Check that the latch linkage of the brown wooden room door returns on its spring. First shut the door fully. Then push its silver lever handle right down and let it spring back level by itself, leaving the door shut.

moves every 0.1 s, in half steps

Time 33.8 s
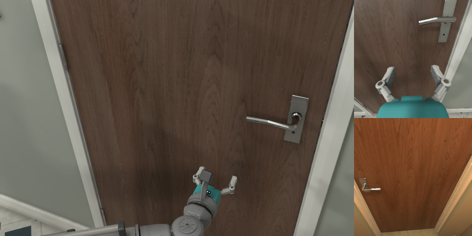C539 R519674412541500591591500459070e475674363

hold
hold
hold
hold
hold
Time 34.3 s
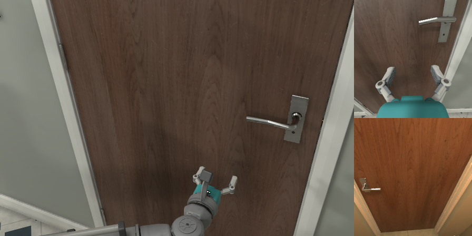C539 R519675412541500591591500459070e475674363

hold
hold
hold
hold
hold
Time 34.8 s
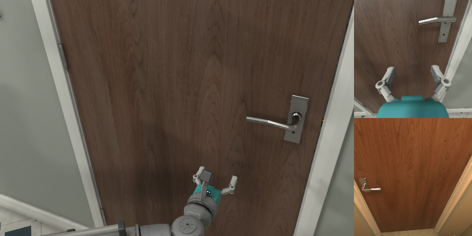C539 R519675412541500591591500459070e475674363

done
